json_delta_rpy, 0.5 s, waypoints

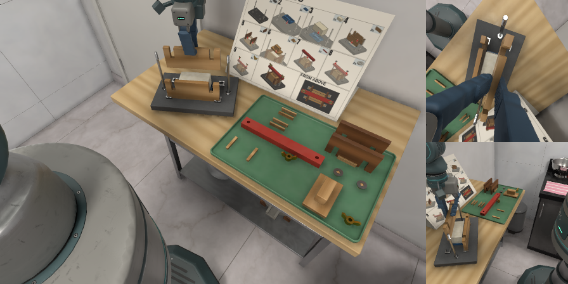R 623 72 972, 2 1 -100, 96 28 2, 11. Camera 47 -293 1412, 53 29 -80, 43 -90 -5

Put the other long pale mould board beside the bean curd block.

{"arm": {"position": {"x": 25.1, "y": 6.9, "z": -48.0}, "rotation": {"roll": 0.1, "pitch": -0.4, "yaw": 0.2}, "grip": 0.00}}
